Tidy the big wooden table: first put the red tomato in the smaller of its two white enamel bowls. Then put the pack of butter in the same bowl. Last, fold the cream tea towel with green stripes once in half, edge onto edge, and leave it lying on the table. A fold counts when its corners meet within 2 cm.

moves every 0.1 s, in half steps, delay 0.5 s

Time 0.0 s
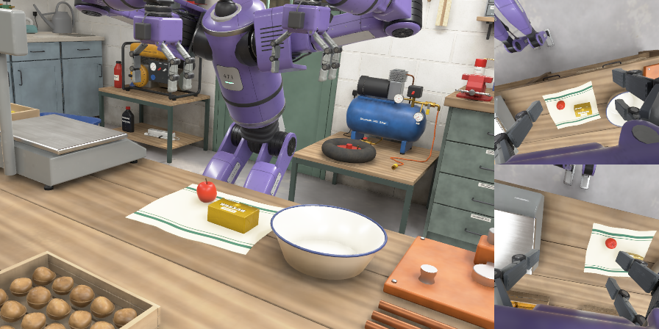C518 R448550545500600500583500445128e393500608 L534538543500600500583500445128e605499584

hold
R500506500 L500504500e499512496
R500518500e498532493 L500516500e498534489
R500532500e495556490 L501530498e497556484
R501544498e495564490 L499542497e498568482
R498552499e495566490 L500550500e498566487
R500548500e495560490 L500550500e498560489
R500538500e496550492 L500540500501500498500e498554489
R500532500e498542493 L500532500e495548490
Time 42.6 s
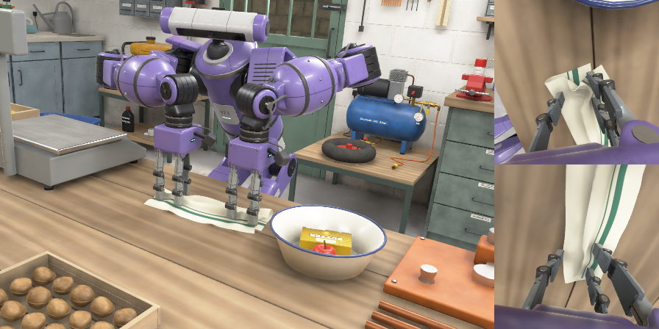C518 R464609523500600501453501412052e411548588 L507608501501600501453502412052e571530552

R487454481492500506500 L489456482490500505500
R479454463482500509500 L479458463482500509500
R470470450477500513500 L469472447477498513500
R465488442471500516500 L465486440473498516500
R467498442472500514500 L467496440472500514500
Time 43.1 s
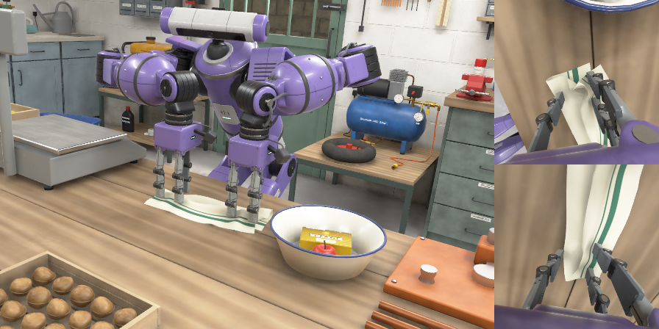C518 R464606523500600501453501412052e411547588 L507606501501600501453501412052e572530552

R471502448475500513500 L469502447475502513500
R479514463482500509500 L479516463482500511500
R488530479489500507500 L488530479487500506500
R495536490 L494536492
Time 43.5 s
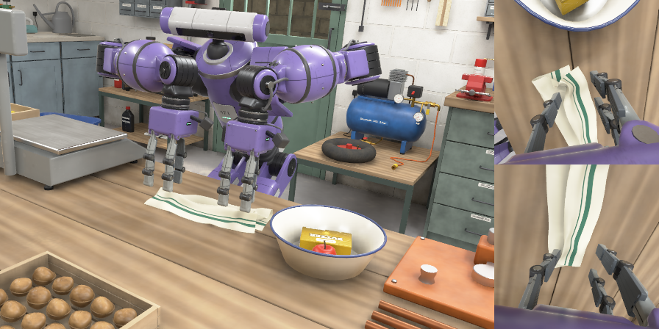C518 R459598514492599487454485413065e412541589 L502598492493599487454485412065e572529553

R501532498 L499532497
R499518502 L500520500499500502500e504510499
R502506501e497498503
R500500500e499492502
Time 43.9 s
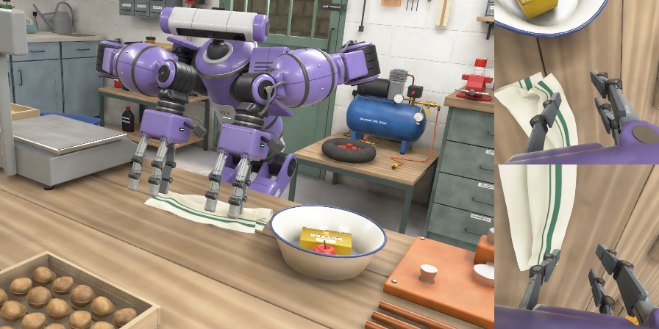C518 R453600504485595472455468416065e412541589 L497600482485595471456467416065e571529552

hold
hold
L500502500
R501504503 L501504503
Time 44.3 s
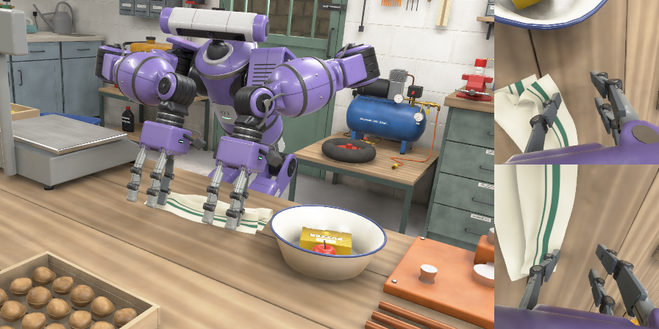C518 R453605504484594471456466417065e411544589 L496606481484594470456466417065e571530551

R503506505 L503506505
L503506503
R502502501
L500502500
R500502500 L498502499
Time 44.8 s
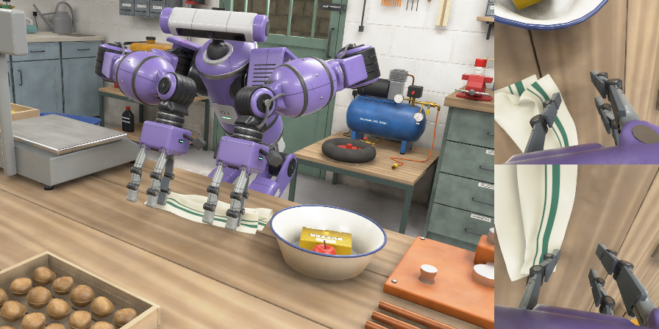C518 R453605504484594470456466417065e411543589 L496605481484594470456465417065e571531552

R496502492 L496502494
R491504484 L492502485
R487504477 L487504475
R483502469 L484502467
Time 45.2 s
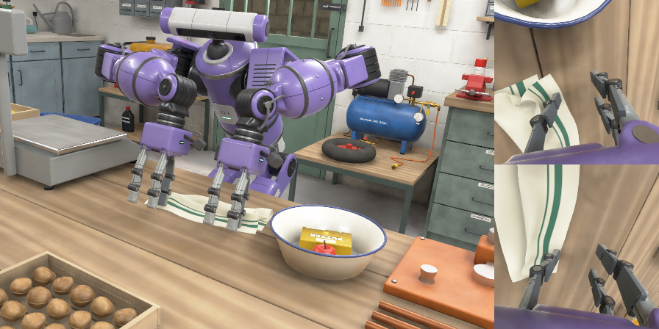C518 R453606504484594470456466417065e411543589 L497606482484594469456465417065e571531552

R479502461 L479502461
R477504456 L477504456
R475502456 L477504456
R476504458 L477504456
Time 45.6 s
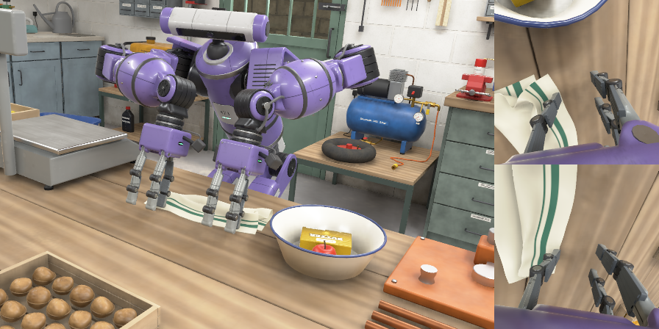C518 R452607503484594471456466417065e412544588 L496607480484594470456466417065e570530551

R481504464 L481504464
R486504472 L486504474
R493504483 L492504485
hold
